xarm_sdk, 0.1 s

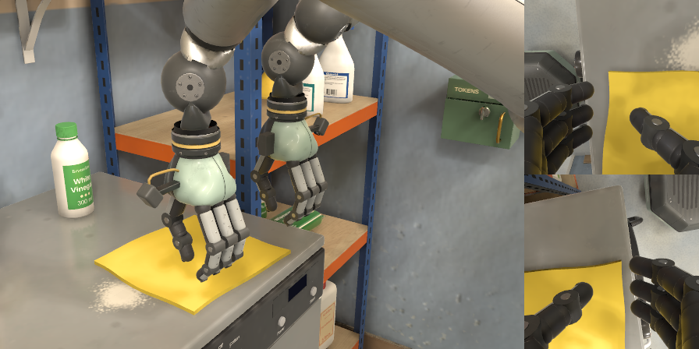R 497 112 930, 0 0 -100, -99 10 0, 34, tips 0 -27 144, 23 25 146, 0 25 146, -23 25 146. L 508 308 927, -1 1 -100, 100 -10 -1, 33, tips 0 26 144, 23 -25 146, 0 -25 146, -23 -25 146. Camera 80 813 1293, 51 -78 -35, -83 -55 0
right.set_servo_cartesian([497.5, 111.9, 929.7, -180.0, 0.0, -95.9])
right.set_gripper_position(226)
right.move_thumb(0.0, -26.5, 144.3)
right.move_index(23.0, 24.7, 146.2)
right.move_middle(0.0, 24.7, 146.2)
right.move_ring(-23.0, 24.7, 146.2)
left.set_servo_cartesian([508.4, 307.7, 927.0, -179.5, -0.3, 84.4])
left.set_gripper_position(223)
left.move_thumb(0.0, 26.1, 144.4)
left.move_index(23.0, -24.8, 146.4)
left.move_middle(0.0, -24.8, 146.4)
left.move_ring(-23.0, -24.8, 146.4)

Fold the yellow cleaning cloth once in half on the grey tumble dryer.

right.set_servo_cartesian([496.1, 114.4, 928.0, -179.9, 0.1, -95.9])
right.set_gripper_position(237)
right.move_thumb(0.0, -27.6, 144.6)
right.move_index(23.0, 25.5, 146.3)
right.move_middle(0.0, 25.6, 146.3)
right.move_ring(-23.0, 25.6, 146.3)
left.set_servo_cartesian([508.6, 306.0, 925.1, -179.7, -0.2, 84.3])
left.set_gripper_position(235)
left.move_thumb(0.0, 27.3, 144.8)
left.move_index(23.0, -25.5, 146.6)
left.move_middle(0.0, -25.5, 146.6)
left.move_ring(-23.0, -25.5, 146.6)
